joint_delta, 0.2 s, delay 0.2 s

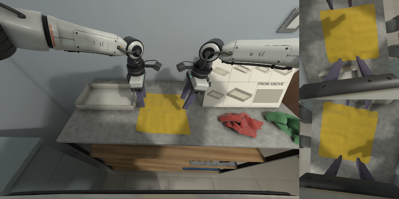R joints 106 39 -112 95 -75 73 -35, 488 -178 952, -1 9 -100, 100 -6 -1, 58. L joints 110 12 -121 81 -60 65 -36, 499 34 954, -2 -9 -100, -100 5 2, 58. Torso joints 388. Base. Head 0 49. Camera 148 0 1354, 66 0 -75, 0 -100 0

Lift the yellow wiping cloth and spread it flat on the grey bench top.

R487519484562459465552500 L493504481556464454539500 B500500500 E501500
